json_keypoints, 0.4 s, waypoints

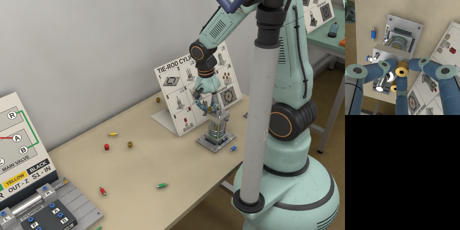R 316 12 167, -9 -12 -99, 99 -12 -8, 21, tips 0 -19 147, 16 9 146, -16 8 147. Base. Camera -421 741 916, 64 -47 -61, -60 -80 0
{"arm": {"points": [327.2, 26.3, 285.7, 295.6, 14.0, 168.8, 336.2, 9.1, 165.5], "thumb": [0.0, -18.8, 146.5], "index": [16.0, 9.2, 146.4], "middle": [-16.5, 8.1, 147.3]}, "base": [0.0, 0.0, 0.000]}

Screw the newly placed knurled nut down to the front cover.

{"arm": {"points": [347.8, 55.6, 276.0, 294.9, 17.8, 172.4, 340.6, 10.6, 162.6], "thumb": [0.0, -21.4, 146.6], "index": [19.0, 10.2, 146.6], "middle": [-18.5, 10.9, 146.7]}}
